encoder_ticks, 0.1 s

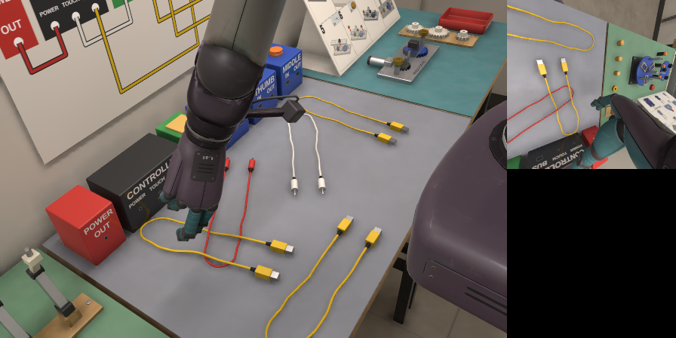R joints -22 38 -1 119 -97 -11 -25, 473 166 940, 71 -11 -70, -49 64 -60, 96, tips 15 -12 123, 24 105 124, 6 106 125, -10 40 67, -22 39 60. Torso joints 788. Base. Camera 43 451 1394, 55 -54 -64, -75 -66 -8
1800,2477,2038,3405,948,1925,1758,96,15,-12,123,24,105,124,6,106,125,-10,40,67,-22,39,60,788,0,0,2048

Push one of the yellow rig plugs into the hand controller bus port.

1905,2450,2028,3453,881,1722,1967,96,15,-12,123,23,106,124,6,106,125,-10,40,67,-21,39,60,788,0,0,2048
